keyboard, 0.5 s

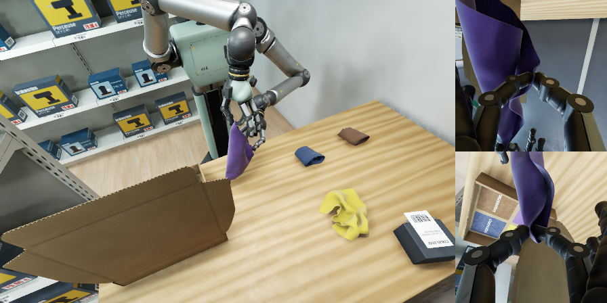R -31 441 519, -18 96 -19, 82 3 -57, 0, tips 0 -10 143, 23 78 145, 0 5 145, -23 77 145. L 26 625 570, -23 24 -94, 97 0 -24, 0, tips 0 9 146, 23 -89 140, 0 -4 148, -23 -78 145. Base. Camera 805, -9 74 66, 99 12 0

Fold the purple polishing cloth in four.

R> a1 f9 w11 i2 q10 l1 L> d13 r8 w26 i8 e14 l3
